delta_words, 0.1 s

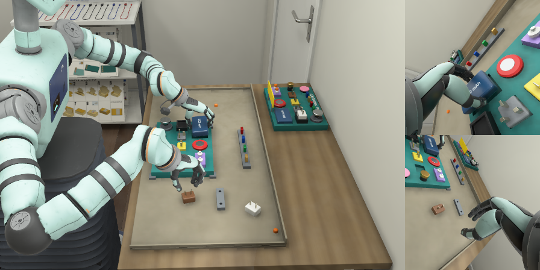R -48 724 782, 0 100 0, 84 0 54, 30, tips 13 19 104, 17 60 105, 3 61 105. L -17 811 1167, 10 99 9, -99 10 -3, 48, tips 13 -8 104, 18 -69 105, 3 -69 105. Base. Camera 1670, -1 59 81, 100 1 0

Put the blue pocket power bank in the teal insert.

R right 0 open 1t500500500i500500500m500500500 L down 4 near 1 tipaway 0 close 15t501474495i500518497m500509498 B500500500
